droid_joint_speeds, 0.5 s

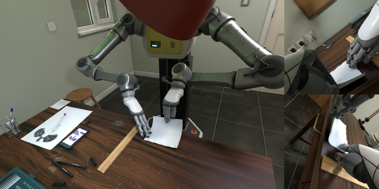R joints 47 38 -81 121 21 -63 28, 506 -11 -5, 23 -17 -96, 40 92 -7, 40, tips 30 104 101, 27 155 105, 5 166 110, -19 157 105. L joints 50 54 -101 140 -10 -95 111, 460 152 52, 24 1 -97, -97 -2 -24, 0, tips 17 -42 135, 18 -56 136, 7 -47 77, -11 -44 69. Torso joints 675. Camera 995 354 522, -74 -45 -50, -48 87 -9

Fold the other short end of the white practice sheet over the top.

[0.00, 0.00, 0.00, 0.00, 0.00, 0.00, 0.00, 0.62, 0.000, 0.000, 0.000, -0.003, -0.001, 0.003, 0.001, 0.000, 0.003, 0.000, 0.000, 0.000, 0.42, 0.15, 0.38, -0.09, 1.51, 0.46, -0.29, 1.00, 0.000, -0.002, 0.000, 0.000, 0.003, -0.002, 0.000, 0.000, -0.010, 0.000, -0.002, -0.011, 0.001]
